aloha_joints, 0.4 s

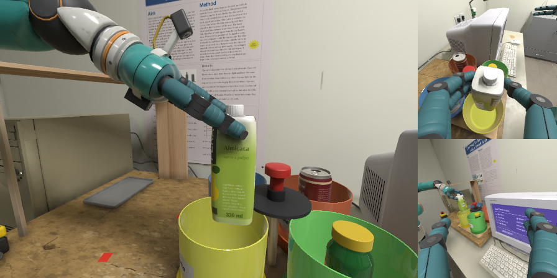R joints 8 30 51 119 -66 89 -125, 346 -343 304, 54 84 -7, 83 -55 -13, 126, tips 0 -75 146, 12 74 147, -12 74 147. L joints 37 94 -25 136 -79 29 -98, 401 156 277, 43 -73 -53, -86 -51 1, 47, tips 0 34 145, 12 -28 147, -12 -31 147. Torso joints 474. Base. Head 33 10. Camera 186 51 302, 83 53 -18, 54 -84 0
[0.645, 1.634, -0.430, 2.378, -1.386, 0.506, -1.714, 0.37, 0.000, 0.034, 0.145, 0.012, -0.028, 0.147, -0.012, -0.031, 0.147, 0.143, 0.526, 0.884, 2.083, -1.144, 1.561, -2.180, 1.00, 0.000, -0.075, 0.146, 0.012, 0.074, 0.147, -0.012, 0.074, 0.147, 0.474, 0.000, 0.000, 0.000, 0.573, 0.178]

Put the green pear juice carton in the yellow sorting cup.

[0.626, 1.617, -0.453, 2.378, -1.431, 0.491, -1.710, 0.25, 0.000, 0.025, 0.144, 0.012, -0.022, 0.145, -0.012, -0.024, 0.146, 0.144, 0.525, 0.884, 2.083, -1.144, 1.561, -2.179, 1.00, 0.000, -0.075, 0.146, 0.012, 0.074, 0.147, -0.012, 0.074, 0.147, 0.473, 0.000, 0.000, 0.000, 0.573, 0.180]
